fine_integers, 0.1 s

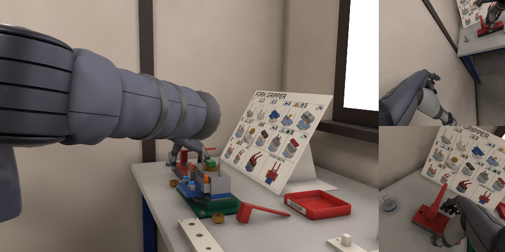R 698 53 38, 16 23 -96, 83 -55 1, 69, tips 15 5 124, 21 88 126, 4 89 125, -13 89 121, -28 91 109. L 420 443 186, 0 0 -100, -100 0 0, 72, tips 15 12 123, 16 -105 124, 6 -44 74, -10 -40 66, -21 -39 60. Base. Camera -73 -542 308, 79 60 -15, 60 -80 0
69832,5252,3793,-26357,-14142,-3802,6870,1494,475,12439,2082,8810,12557,441,8880,12480,-1262,8904,12146,-2775,9061,10874,41957,44345,18610,22205,-22210,0,7193,1512,1230,12299,1561,-10547,12382,613,-4378,7445,-995,-3981,6634,-2128,-3888,5958,0,0,0

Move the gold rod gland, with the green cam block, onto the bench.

69578,4860,5307,-26351,-14139,-3778,6876,1507,430,12450,2078,8795,12558,445,8869,12476,-1267,8898,12151,-2778,9100,10869,41947,44341,18629,22206,-22214,-5,7187,1505,1197,12309,1575,-10565,12422,611,-4377,7434,-1001,-3969,6592,-2062,-3909,5951,3,0,5
